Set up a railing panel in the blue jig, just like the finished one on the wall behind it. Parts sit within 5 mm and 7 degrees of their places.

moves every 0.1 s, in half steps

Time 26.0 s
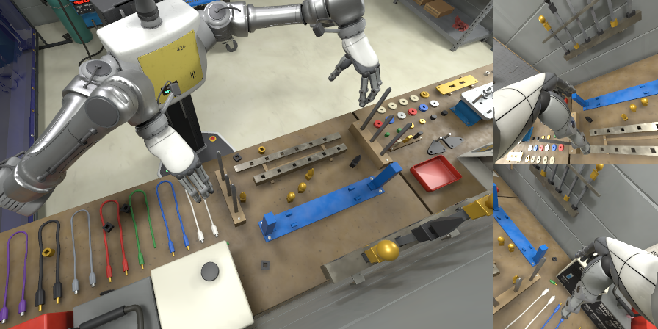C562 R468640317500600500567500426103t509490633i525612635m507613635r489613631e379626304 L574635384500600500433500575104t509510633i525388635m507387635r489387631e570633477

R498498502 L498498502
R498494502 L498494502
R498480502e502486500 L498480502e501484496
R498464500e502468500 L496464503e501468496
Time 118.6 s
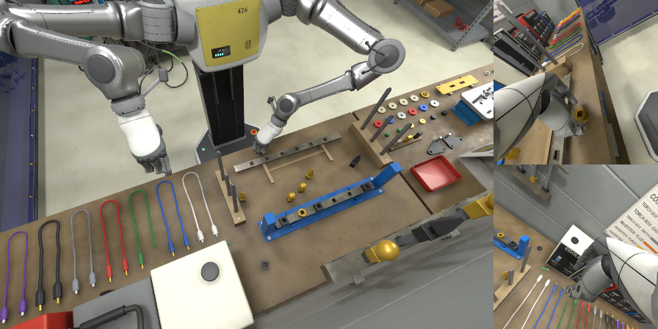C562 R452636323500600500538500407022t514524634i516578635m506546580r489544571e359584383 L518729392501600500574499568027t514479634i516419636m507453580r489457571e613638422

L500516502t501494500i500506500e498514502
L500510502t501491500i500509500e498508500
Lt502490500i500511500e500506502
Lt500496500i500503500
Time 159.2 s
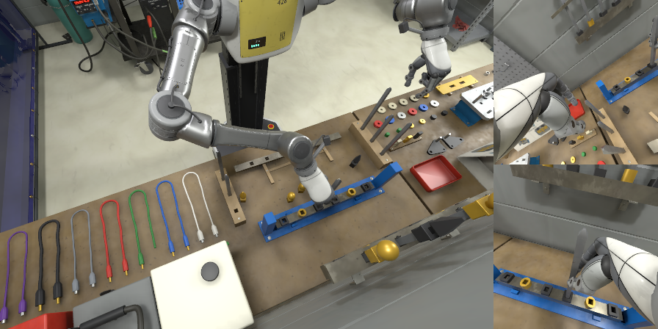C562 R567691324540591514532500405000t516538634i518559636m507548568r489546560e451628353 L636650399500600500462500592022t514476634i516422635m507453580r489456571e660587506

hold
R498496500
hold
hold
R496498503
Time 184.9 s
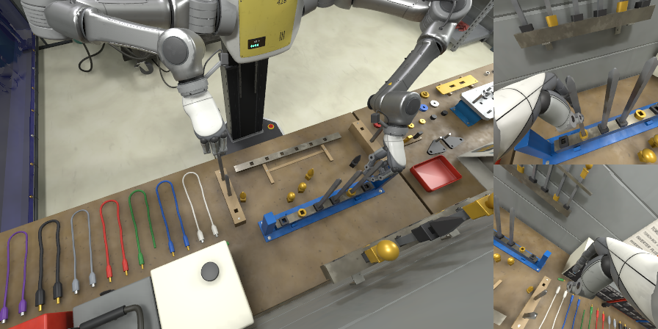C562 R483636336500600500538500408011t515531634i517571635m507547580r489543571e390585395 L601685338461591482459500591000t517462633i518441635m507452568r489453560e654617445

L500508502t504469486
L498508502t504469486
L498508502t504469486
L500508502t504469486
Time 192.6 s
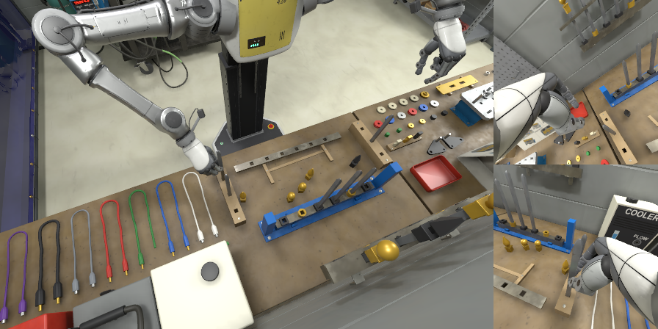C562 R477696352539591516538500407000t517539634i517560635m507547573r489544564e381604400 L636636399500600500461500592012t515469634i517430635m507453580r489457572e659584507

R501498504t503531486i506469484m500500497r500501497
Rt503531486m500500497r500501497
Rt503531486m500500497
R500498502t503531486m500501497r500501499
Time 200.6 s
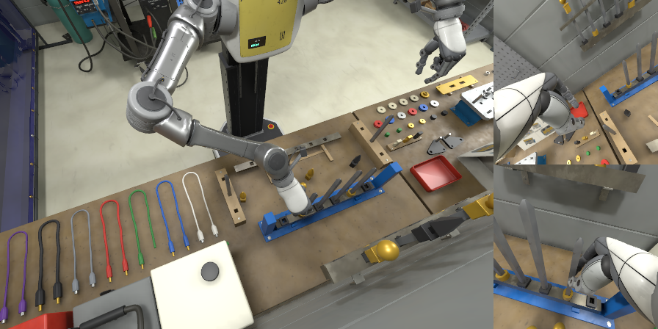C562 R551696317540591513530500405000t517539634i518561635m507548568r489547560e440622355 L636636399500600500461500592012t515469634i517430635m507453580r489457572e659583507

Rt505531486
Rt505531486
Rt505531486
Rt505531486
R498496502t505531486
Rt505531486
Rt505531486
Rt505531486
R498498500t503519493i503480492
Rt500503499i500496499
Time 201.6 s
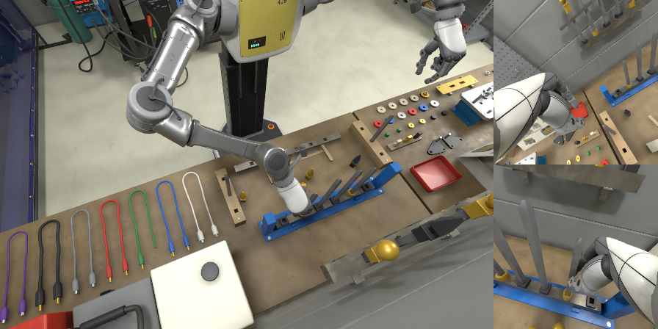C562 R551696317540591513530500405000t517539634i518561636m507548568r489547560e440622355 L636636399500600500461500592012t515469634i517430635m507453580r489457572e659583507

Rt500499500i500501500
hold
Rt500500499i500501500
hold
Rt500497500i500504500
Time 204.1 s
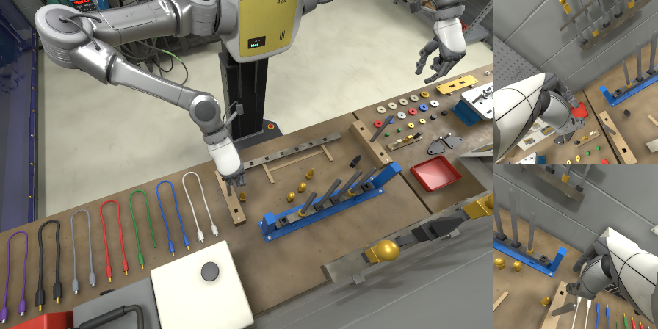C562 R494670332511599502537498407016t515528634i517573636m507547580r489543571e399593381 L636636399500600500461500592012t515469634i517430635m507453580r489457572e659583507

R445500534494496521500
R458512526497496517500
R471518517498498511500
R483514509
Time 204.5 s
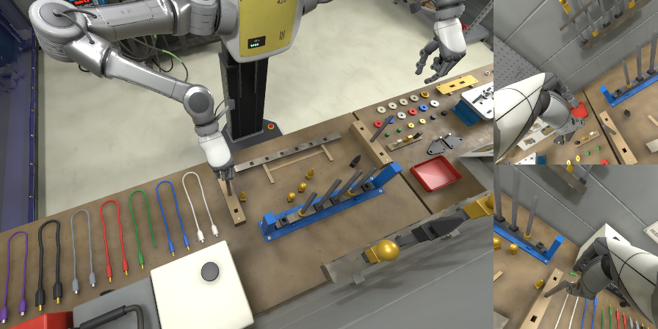C562 R486672336502600500538499408016t515528634i517573636m507547580r489543571e394593387 L636636399500600500461500592012t515469634i517430635m507453580r489457572e659583507

R491508506500500502500
hold
R498500502
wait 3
R500498502
hold
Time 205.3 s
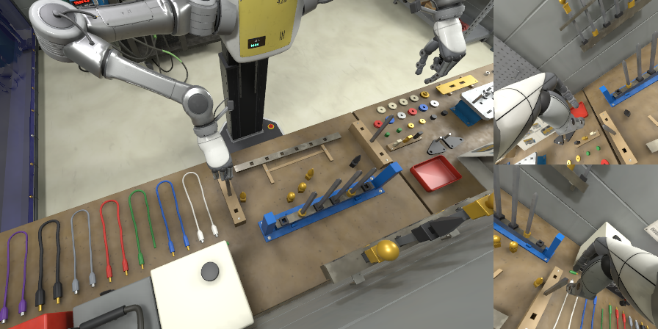C562 R485674337501600500538500408016t515528634i517573636m507547580r489543571e394593387 L636636399500600500461500592012t515469634i517430635m507453580r489457572e659583507

R502498502
hold
hold
hold
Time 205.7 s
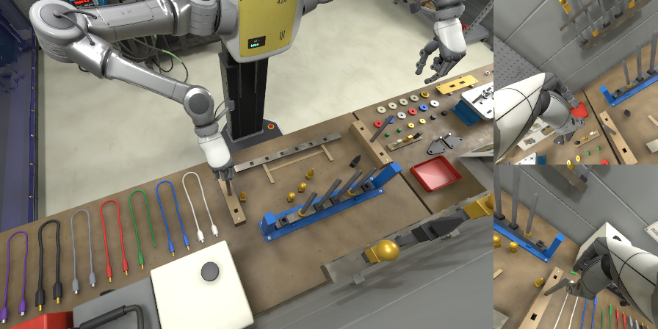C562 R485674336501600500538500408016t515528634i517573636m507547580r489543571e394593387 L636636399500600500461500592012t515469634i517430635m507453580r489457572e659583507

R498512502
R500526502
R500532502500502500500
R498534502t500503500i499498500
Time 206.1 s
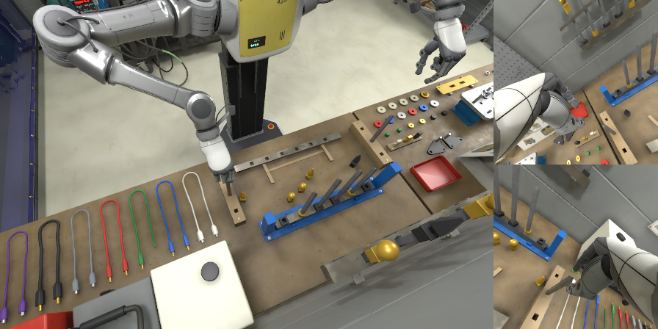C562 R485679336501600500538500407016t515528634i517573636m507547580r489543571e395595385 L636636399500600500461500592012t515469634i517430635m507453580r489457572e659583507

R498530502t501506500i500495500
R498526502t501506500i500495500
R499518504t501505500i500494500
R500512502t501505500i500495500
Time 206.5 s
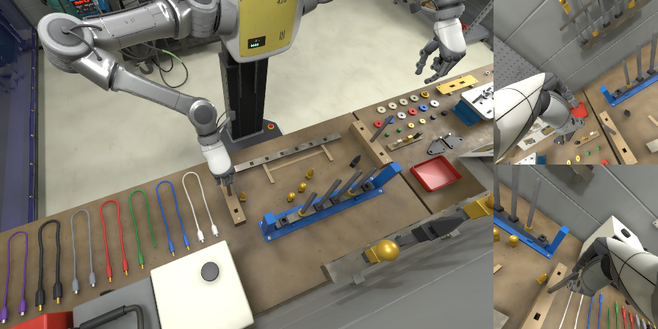C562 R485685337501600500538500407006t516535634i517567636m507547580r489543571e396598383 L636636399500600500461500592012t515469634i517430635m507453580r489457572e659583507

R500506502t501505500i501494500
Rt501505500i501494500
Rt501505500i501494500
Rt501506498i501493498
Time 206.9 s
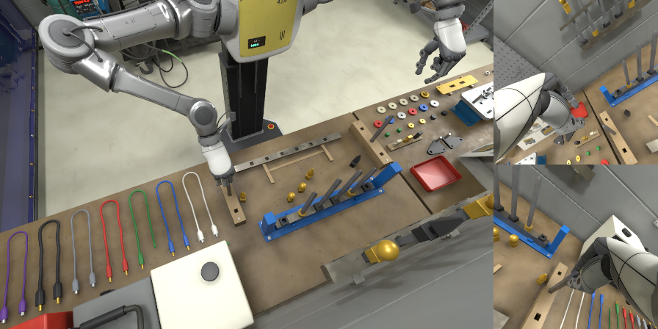C562 R485685337501600500538500407001t516538635i517563637m507547580r489543571e396599383 L636636399500600500461500592012t515469634i517430635m507453580r489457572e659583507

R500500502t502519493i503482492m500500497r500501498
Rt503530486i505471485r500500497
Rt504533484i506469483m500500496r500500497
Rt504533484i506468483m500500497r500500497
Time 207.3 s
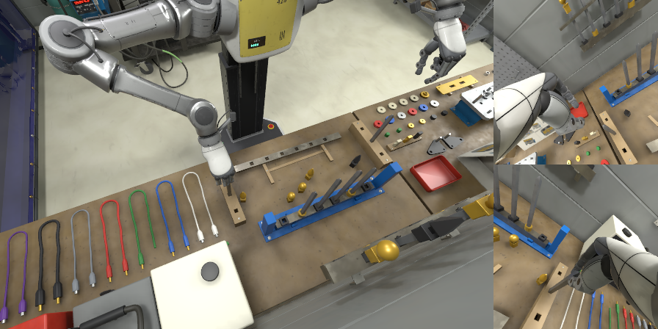C562 R485686337501600500538500407000t517540634i518562635m507547576r489543568e396599382 L636636399500600500461500592012t515469634i517430635m507453580r489457572e659583507

R498498502t504532485m500500497r500500497
Rt504532485m500500497r500500497
Rt504532485m500500497r500501497
Rt504532485m500500497r500501497
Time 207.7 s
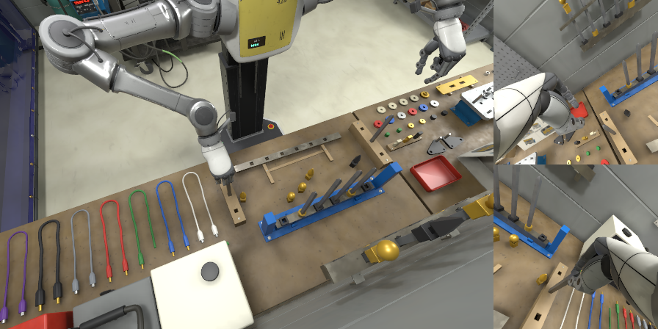C562 R485686337501600500538500407000t517540634i517561635m507547573r489544564e396599382 L636636399500600500461500592012t515469634i517430635m507453580r489457572e659583507

R498488502t504532485m500500497r500501497
R498468502t504532485m500500497
R500442502t504532485m500500497r500501498e498466514
R500420502t504532485m500501497
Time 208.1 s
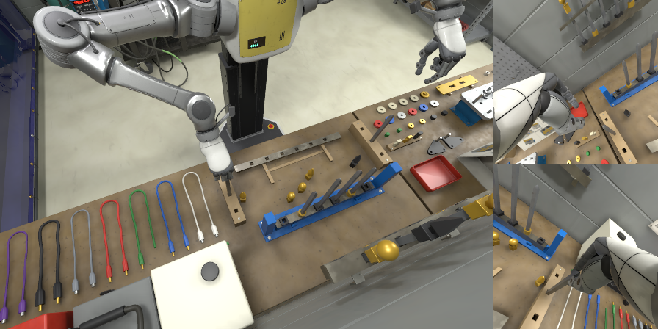C562 R485679336501600500538500407000t517540634i517561635m507547570r489545561e395595385 L636636399500600500461500592012t515469634i517430635m507453580r489457572e659583507

R503410504t504532485r500502499
R502414502t504532485
R506428499t504532485
R511442494500500502500t504532485
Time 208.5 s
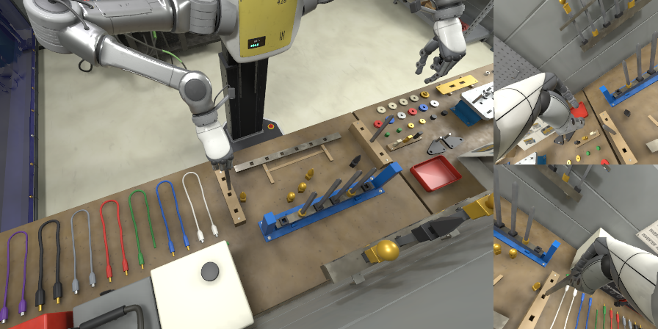C562 R486662336501600500538499407000t517540634i517561635m507548568r489547560e393589389 L636636399500600500461500592012t515469634i517430635m507453580r489457572e659583507

R523458490t504532485
R532476486t504532485
R541492481t504532485
R553504477t504532485
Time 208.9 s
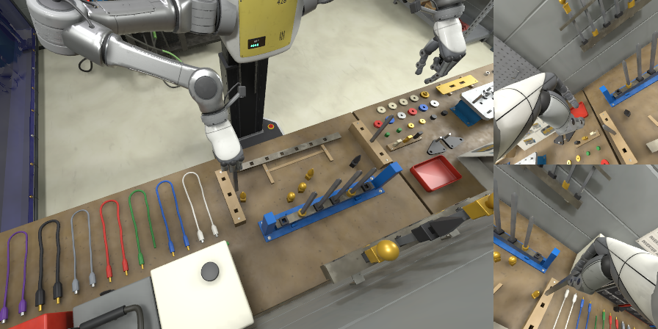C562 R494657332500600500538500407000t517540634i517561635m507548568r489547560e399586384 L636636399500600500461500592012t515469634i517430635m507453580r489457572e659583507

R564508473t504532485e564494446
R572502469t504532485e574494445
R578498468t504532485e578494448
R582502468t504532485e583498449
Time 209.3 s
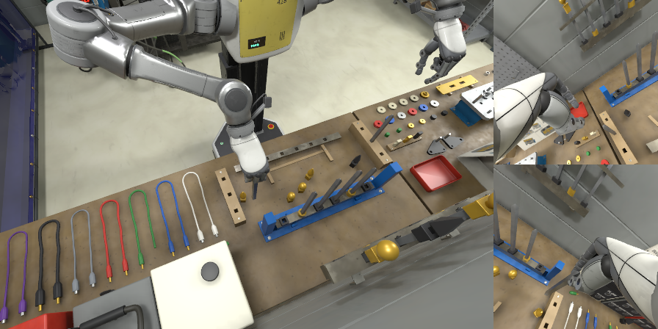C562 R510658325500600501538501407000t517540634i517561635m507548568r489547560e414585373 L636636399500600500461500592012t515469634i517430635m507453580r489457572e659583507

R582506468t504532485i506469484e583502453
R577512466t504532485
R570516468t504532485
R560518469t504532485
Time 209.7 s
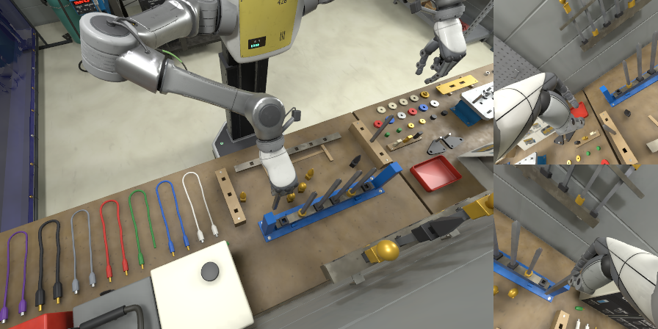C562 R527662317499600501538501407000t517540634i517561635m507548568r489547560e431586364 L636636399500600500461500592012t515469634i517430635m507453580r489457572e659583507

R548518473t504532485
R535520478t504532485
R523518482t504532485
R516518487t504532485
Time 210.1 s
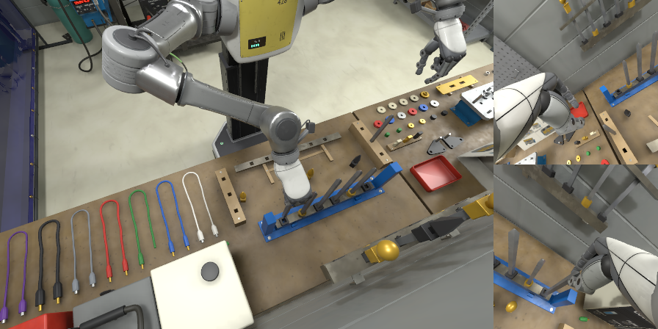C562 R535666312500600500538500407000t517540634i517561635m507548568r489547560e441590359 L636636399500600500461500592012t515469634i517430635m507453580r489457572e659583507

R509516492t504532485
R501514496t504532485e511510494
R500508498t504532485e508504497
R498504502t504532485e506506497
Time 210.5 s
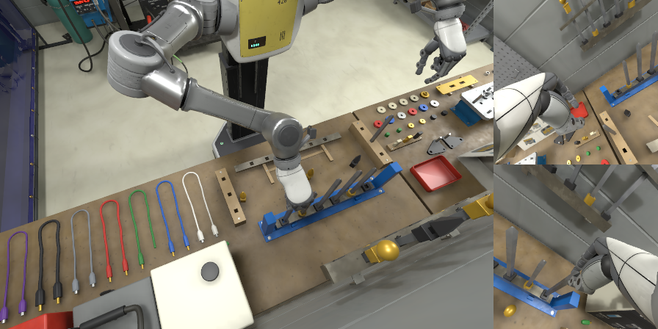C562 R536670310500600500538500407000t517540634i517561635m507548568r489547560e443592358 L636636399500600500461500592012t515469634i517430635m507453580r489457572e659583507

Rt504532485e504502499
Rt504532485
Rt504532485
Rt504532485
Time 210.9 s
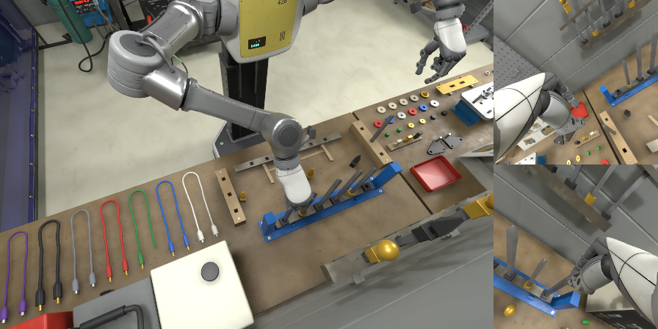C562 R536670311500600500538500407000t517540634i517561635m507548568r489547560e443592358 L636636399500600500461500592012t515469634i517430635m507453580r489457572e659583507

R498498500t504532485
Rt504532485
R496500501t504532485
R496502501t504532485
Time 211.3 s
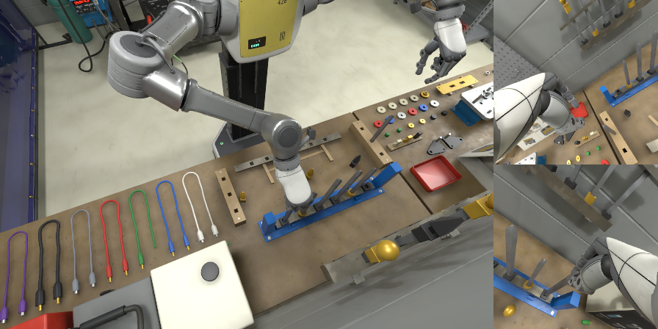C562 R536671310500600500538500407000t517540634i517561635m507548568r489547560e443592358 L636636399499600500461500592012t515469634i517430635m507453580r489457572e659583507

R496504501500502500500t504532485
R496504503t504532485
R496504503t504532485
R496504501t504532485
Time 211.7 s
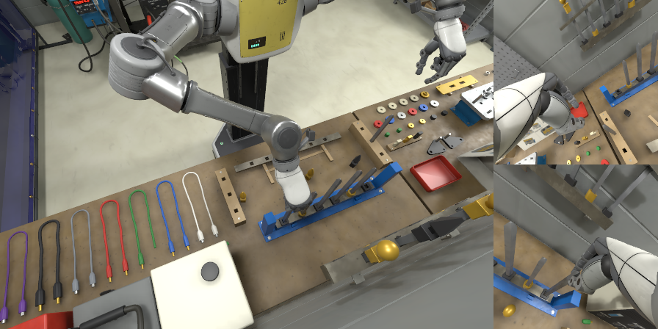C562 R536672310500600500537500407000t517540634i517561635m507548568r489547560e443593358 L636636399499600500461500592012t515469634i517430635m507453580r489457572e659583507

R496506501t504532485
R498508502t504532485
R498508502t504532485
R498508502t504532485
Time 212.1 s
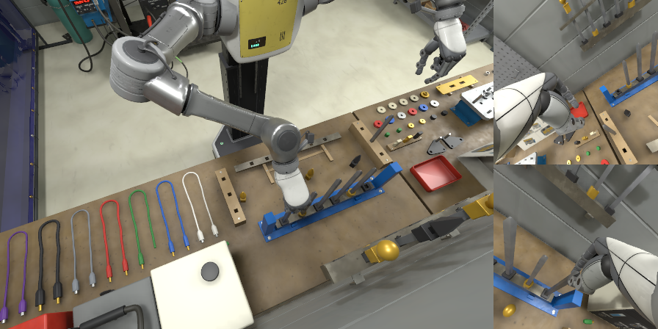C562 R536674310500600500537500407000t517540634i517561635m507548568r489547560e443595357 L636636399500600500461500592012t515469634i517430635m507453580r489457572e659583507

R499508504t503532485
R499508506t503532485
R497508507t503532485
R497508505t503532485
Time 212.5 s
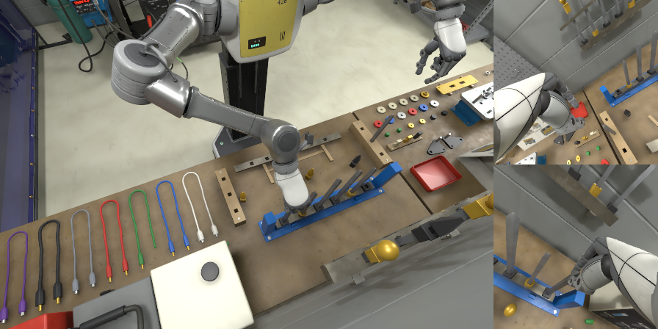C562 R536676311500600500537500407000t517540634i517561635m507548568r489547560e443596357 L636636399500600500461500592012t515469634i517430635m507453580r489457572e659583507

R497510505t503532485
R498498500t503532485
R498496500t503532485
R498498500t503532485
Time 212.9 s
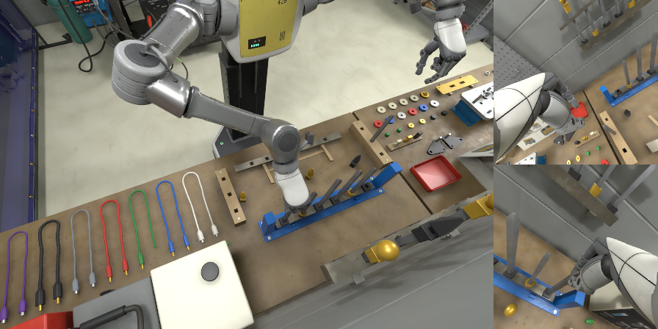C562 R536676311500600500537500407000t517540634i517561635m507548568r489547560e443596357 L636636399499600500461500592012t515469634i517430635m507453580r489457572e659583507

R496498503t503532485
Rt503532485
Rt503532485
Rt503532485
R498496502t503532485
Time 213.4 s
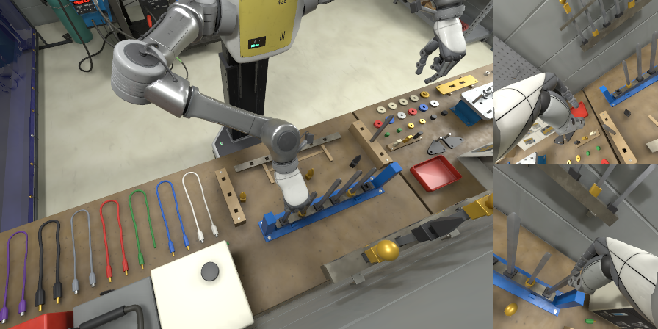C562 R536676311500600500537500407000t517540634i517561635m507548568r489547560e443596357 L636636399500600500461500592012t515469634i517430635m507453580r489457572e659583507

R498494502t503532485
R501494504t503532485
R503494506t503532485
R501496506t503532485
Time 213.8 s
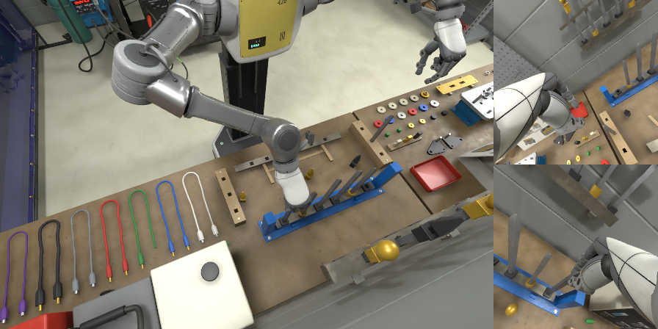C562 R536676312500600500537500407000t517540634i517561635m507548568r489547560e444596357 L636636399500600500461500592012t515469634i517430635m507453580r489457572e659583507

R499496504t503532485
R498500502t503532485
R498504502t503532485
R496506503t503532485
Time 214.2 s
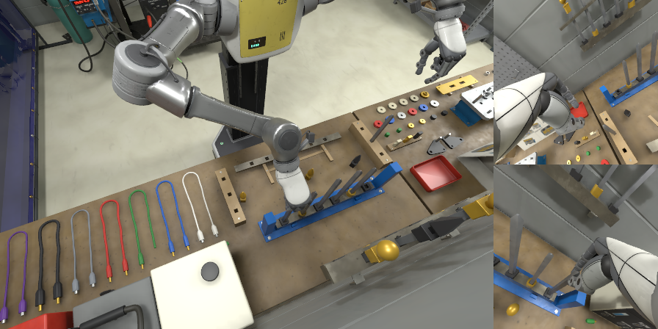C562 R537676312500600500537500407000t517540634i517561635m507548568r489547560e444597357 L636636399500600500461500592012t515469634i517430635m507453580r489457572e659583507

R496506503t503532485
R496510501t503532485
R498496500t503532485
R496496501t503532485
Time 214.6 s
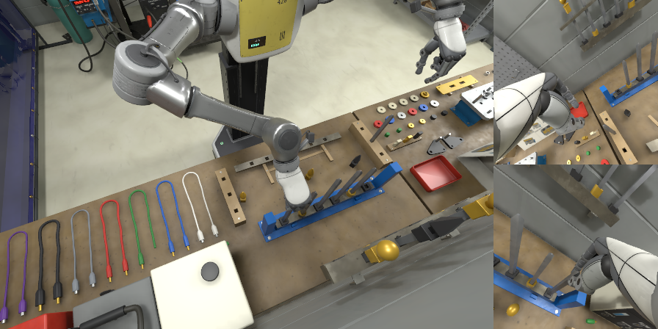C562 R537676312500600500537500407000t517540634i517561635m507548568r489547560e444597357 L636636399499600500461500592012t515469634i517430635m507453580r489457572e659583507

Rt503532485
Rt503532485
Rt503532485
Rt503532485
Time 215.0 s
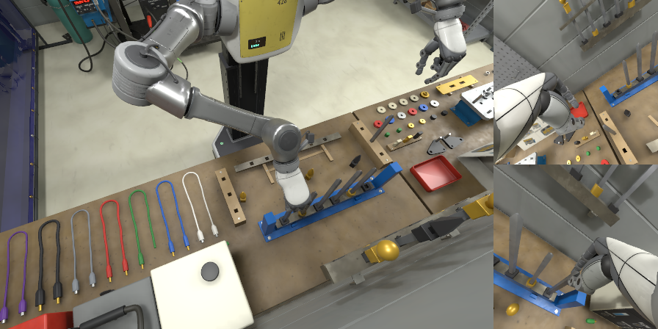C562 R536677312500600500537500407000t517540634i517561635m507548568r489547560e444597357 L636636399500600500461500592012t515469634i517430635m507453580r489457572e659583507

Rt503532485
R498494500t503532485
R500492502t503532485
Rt503532485
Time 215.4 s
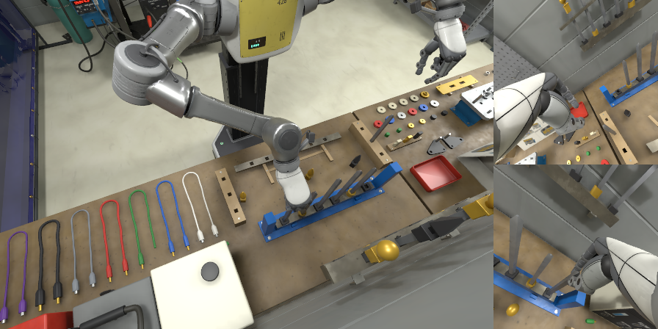C562 R537676312500600500537500407000t517540634i517561635m507548568r489547560e444596357 L636636399499600500461500592012t515469634i517430635m507453580r489457572e659583507

R501496504t503532485
Rt503532485
R498500500t503532485
R498502500t503532485
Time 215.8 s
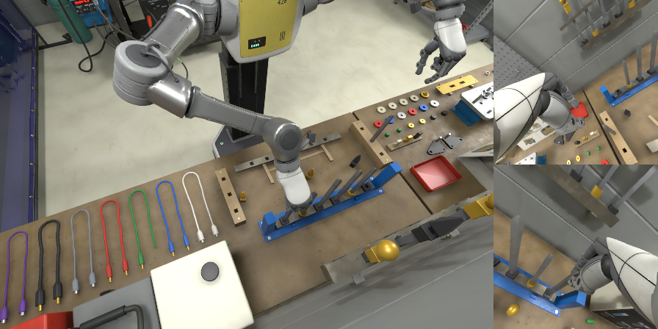C562 R537676312500600500537500407000t517540634i517561635m507548568r489547560e444597357 L636636399500600500461500592012t515469634i517430635m507453580r489457572e659583507

R498504502t503532485
R498506502t503532485
R498506502t503532485
R498506502t503533485
